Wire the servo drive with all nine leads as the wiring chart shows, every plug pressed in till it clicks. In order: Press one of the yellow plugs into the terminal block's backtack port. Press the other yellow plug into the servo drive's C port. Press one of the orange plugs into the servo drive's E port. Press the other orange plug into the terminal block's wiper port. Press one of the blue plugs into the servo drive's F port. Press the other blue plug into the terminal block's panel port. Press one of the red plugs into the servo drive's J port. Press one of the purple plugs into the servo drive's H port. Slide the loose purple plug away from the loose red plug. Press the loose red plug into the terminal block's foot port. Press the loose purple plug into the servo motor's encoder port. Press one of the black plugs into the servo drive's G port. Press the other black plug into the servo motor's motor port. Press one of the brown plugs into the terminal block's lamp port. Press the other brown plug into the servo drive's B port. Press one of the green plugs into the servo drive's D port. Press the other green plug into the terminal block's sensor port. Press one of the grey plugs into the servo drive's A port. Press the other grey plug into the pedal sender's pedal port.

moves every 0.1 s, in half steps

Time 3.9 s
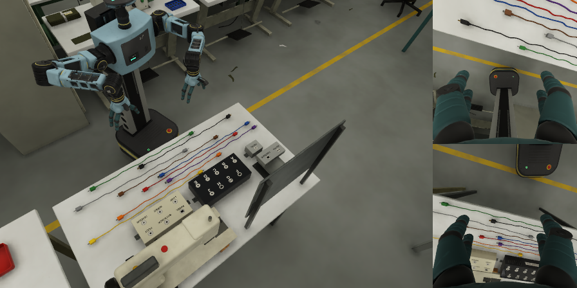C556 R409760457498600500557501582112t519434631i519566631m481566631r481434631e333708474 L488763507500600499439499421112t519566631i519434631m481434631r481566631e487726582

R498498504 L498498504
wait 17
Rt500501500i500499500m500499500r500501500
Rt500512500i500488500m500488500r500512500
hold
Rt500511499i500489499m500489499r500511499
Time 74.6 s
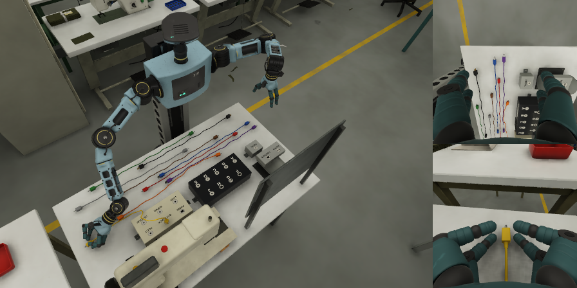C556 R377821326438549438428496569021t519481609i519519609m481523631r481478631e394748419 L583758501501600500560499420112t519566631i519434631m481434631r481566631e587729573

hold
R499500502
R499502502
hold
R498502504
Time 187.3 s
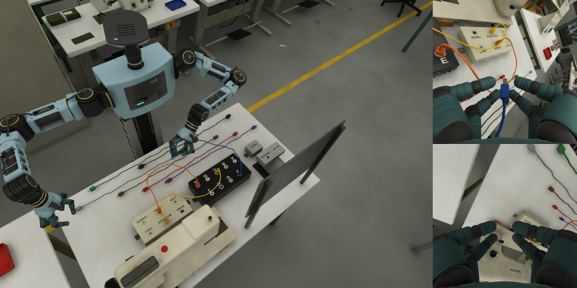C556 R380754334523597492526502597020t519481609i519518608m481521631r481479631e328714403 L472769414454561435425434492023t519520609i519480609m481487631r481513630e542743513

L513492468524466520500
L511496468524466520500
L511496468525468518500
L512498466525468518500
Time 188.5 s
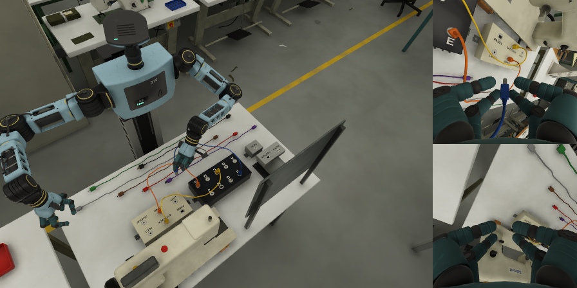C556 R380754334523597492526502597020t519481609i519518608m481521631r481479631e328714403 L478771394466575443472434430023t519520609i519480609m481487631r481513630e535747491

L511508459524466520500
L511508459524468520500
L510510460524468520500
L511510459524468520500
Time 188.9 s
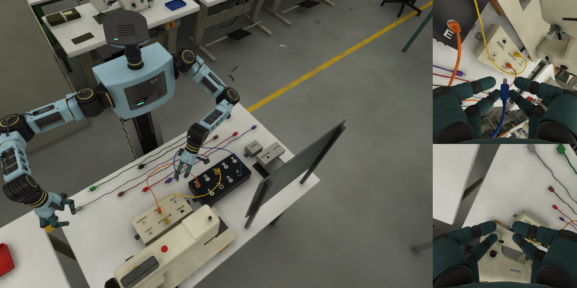C556 R380754334523597492526502597020t519481609i519518608m481521631r481479631e328714404 L480773387467579448493443418023t519520609i519480609m481487631r481513630e532747483

L511510457525468518500
L512514450525468518500
L512518446526468519500
L514524442524466520500
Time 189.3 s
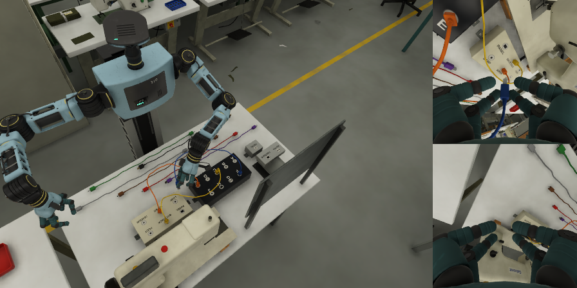C556 R380754334523597492526502597020t519481609i519518608m481521631r481479631e328714404 L482776378466583455514457411023t519520609i519480609m481487631r481513630e527746475

L515528441524466520500
L516536443525466518500
L513542449525468518500
L510548456525468518500
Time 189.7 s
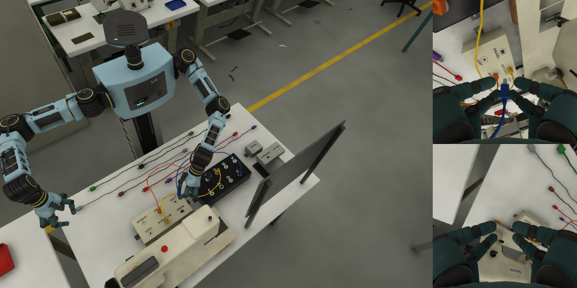C556 R380754334523597492526502597020t519481609i519518608m481521631r481479631e328714404 L484782369465585461535474410023t519520609i519480609m481487631r481513630e519745466

L509554467524468520500
L506562478524466520500
L504568491523468517500
L504572497520472514500
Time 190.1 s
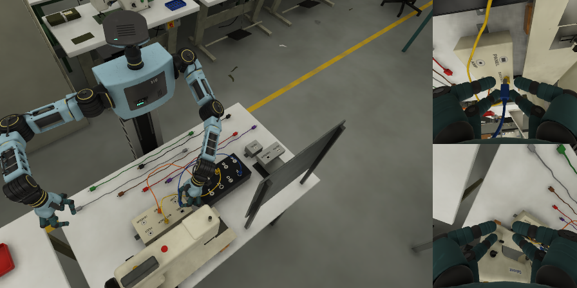C556 R380754334523597492526502597020t519481609i519518608m481521631r481479631e328714404 L485793365462586467553491416023t519520609i519480609m481487631r481513630e512744460

L502574501516478512500
L502564501510486507500
L502552501
L501530503
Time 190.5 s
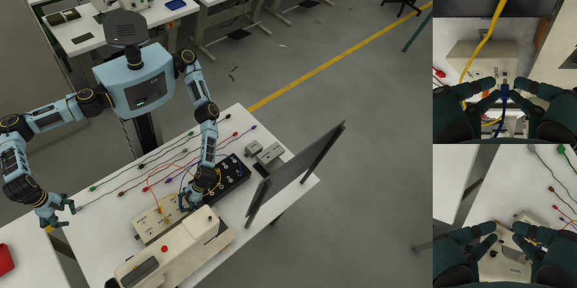C556 R380754334523597492526502597020t519481609i519518608m481521631r481479631e328714404 L485803364460586469560499420023t519520609i519480609m481487631r481513630e506745458

hold
L500504504
hold
hold
hold
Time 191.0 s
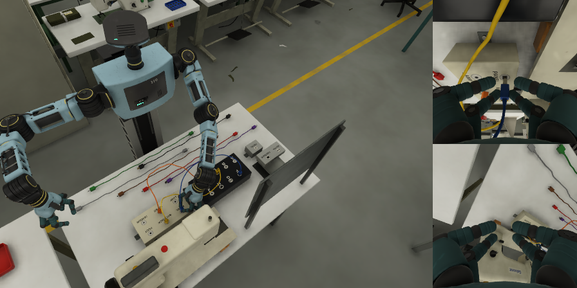C556 R380754334523597492526502597020t519481609i519518608m481521631r481479631e328714404 L485805364461587469560498420023t519520609i519480609m481487631r481513630e506746458

hold
hold
L500496504
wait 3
L498500504
L498506504
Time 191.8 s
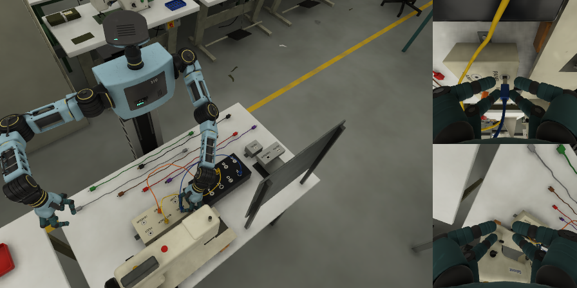C556 R380754334523597492526502597020t519481609i519518608m481521631r481479631e328714404 L485804364461587469560498420023t519520609i519480609m481487631r481513630e506746458

L497512505
L498516504
L500516504
L500516504
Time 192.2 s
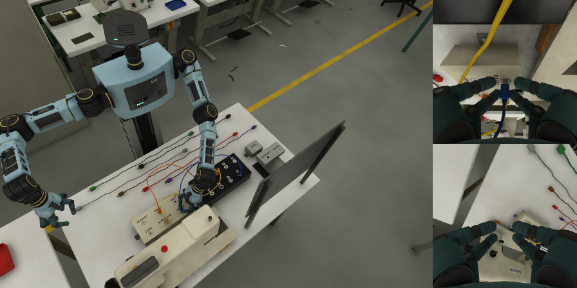C556 R380754334523597492526502597020t519481609i519518608m481521631r481479631e328714404 L485807364461586469560498420023t519520609i519480609m481487631r481513630e505746457

L500516504
L500514504
hold
L500510504
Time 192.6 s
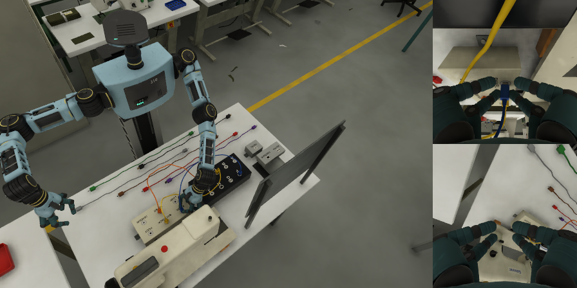C556 R380754334523597492526502597020t519481609i519518608m481521631r481479631e328714404 L485808365460586468560498420023t519520609i519480609m481487631r481513630e504746457

hold
L500510504
L500510504
L498512504
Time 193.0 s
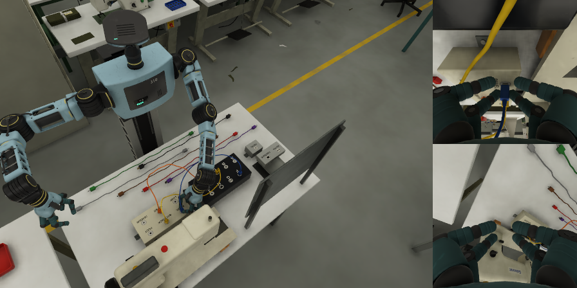C556 R380754334523597492526502597020t519481609i519518608m481521631r481479631e328714403 L485809365460586468560498420023t519520609i519480609m481487631r481513630e504746457

hold
L499506502
L500506504
L500508504
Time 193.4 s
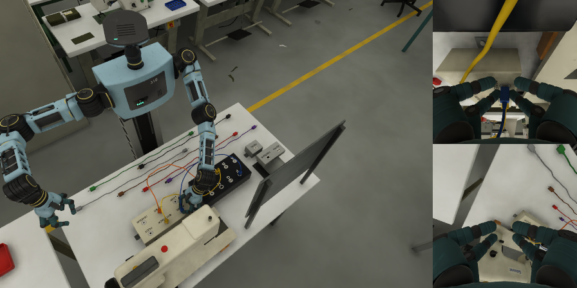C556 R380754334523597492526502597020t519481609i519518608m481521631r481479631e328714403 L485810365460586468560498420023t519520609i519480609m481487631r481513630e503746457

L500510504
L500512504
hold
hold
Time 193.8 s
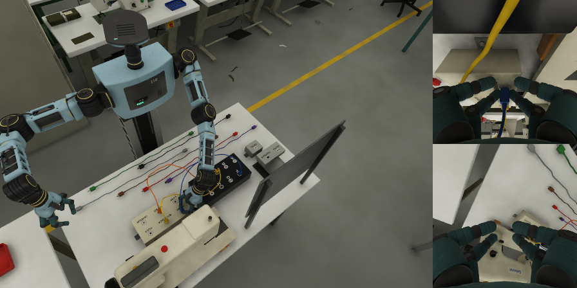C556 R380754334523597492526502597020t519481609i519518608m481521631r481479631e328714403 L485810364460586468560498420023t519520609i519480609m481487631r481513630e503746457

L500510504
hold
L500510504
L500510504
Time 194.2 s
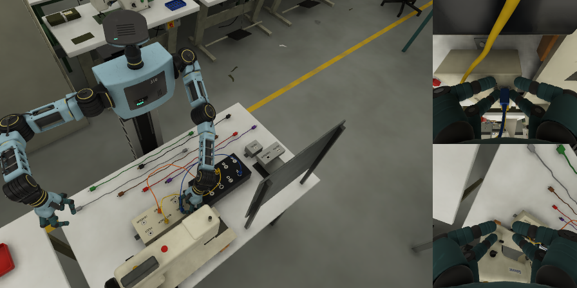C556 R380754334523597492526502597020t519481609i519518608m481521631r481479631e328714403 L485811364460586468560498420023t519520609i519480609m481487631r481513630e502746457

L500510504
hold
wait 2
Lm500491500r500509500
Lm500492499r500508499
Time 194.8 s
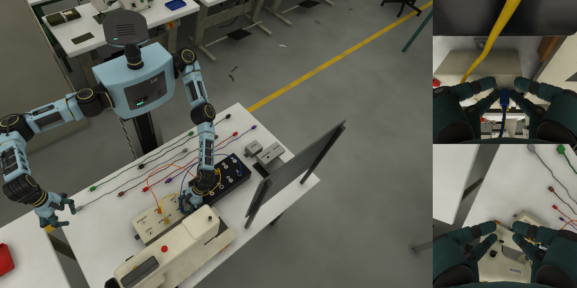C556 R380754334523597492526502597020t519481609i519518608m481521631r481479631e328714403 L485811364460586468560498420023t519520609i519480609m481484630r481516630e502746456

Lm500493498r500507498
Lm500491499r500506499
L500506504m500497501r500502501
Lm500500502r500500502
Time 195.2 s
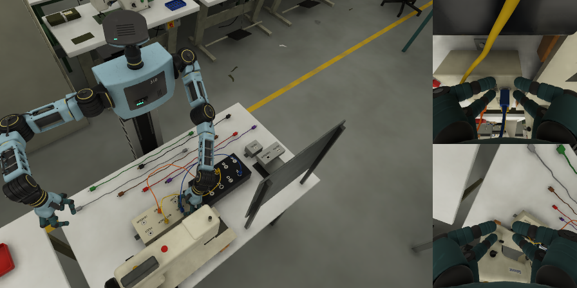C556 R380754334523597492526502597020t519481609i519518608m481521631r481479631e328714403 L485811364461587469560498420023t519520609i519480608m481477630r481522629e502746456

hold
Lm500504501
Lm500507501r500497500
Lm500509500r500496499
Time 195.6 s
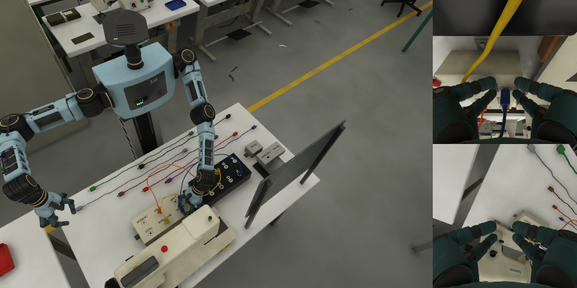C556 R380754334523597492526502597020t519481609i519518608m481521631r481479631e328714403 L485811365460586469560499420023t519520609i519480609m481478631r481521631e502746456

L501508503500498500500m500510499r500496499
Lm500510498r500499499
Lm500510497r500501500
Lm500496500
